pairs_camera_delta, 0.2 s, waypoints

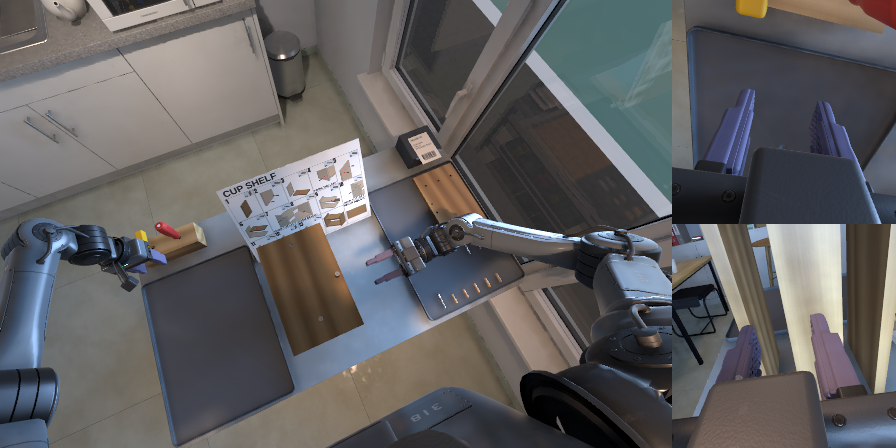R 103 126 763, -92 38 -13, -40 -87 30, 43. L -510 110 798, 3 32 95, 91 -41 11, 47. Base. Camera 964, 0 -33 -94

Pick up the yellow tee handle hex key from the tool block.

R: position x=-1 y=+0 z=+0 rotation rx=+0.0 ry=+0.0 rz=+0.0 | L: position x=+0 y=+0 z=+0 | base forward=+47 left=+22 turn_left=+0.1
